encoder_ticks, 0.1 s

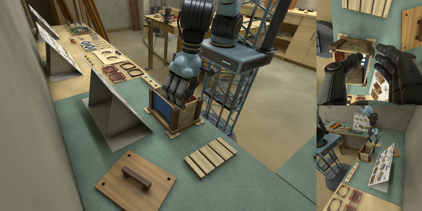R joints -17 25 15 112 -12 41 30, 598 302 188, 7 2 -100, 98 17 7, 32, tips 0 -29 176, 30 27 178, 0 26 178, -30 26 178. Torso joints 546. Base. Camera 949 692 554, -42 -67 -62, -85 52 2
1851,2330,2222,3317,1917,2514,2386,32,0,-29,176,30,27,178,0,26,178,-30,26,178,546,0,0,2048

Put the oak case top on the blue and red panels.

1844,2380,2234,3234,1902,2551,2357,32,0,-29,176,30,27,178,0,26,178,-30,25,178,546,0,0,2048
